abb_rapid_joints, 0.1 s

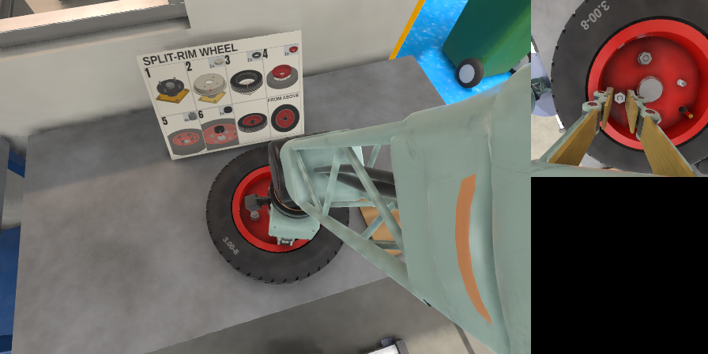R joints 18 23 127 0 30 -72, 572 -180 894, 0 0 -100, 80 -60 0, 27. Torso joints 6. Base. Camera 450 -39 1575, 35 -23 -91, -52 -85 1
MoveAbsJ [18.4,22.9,126.9,0.2,30.2,-71.9], vmax, fine, tool0;
g_MoveTo 26.6;
Set_torso [6.3];
Set_base [0.0,0.0,0.0];

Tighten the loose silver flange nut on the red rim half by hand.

MoveAbsJ [18.4,22.9,126.9,0.2,30.2,-71.6], vmax, fine, tool0;
g_MoveTo 9.6;
Set_base [0.0,-0.1,0.0];
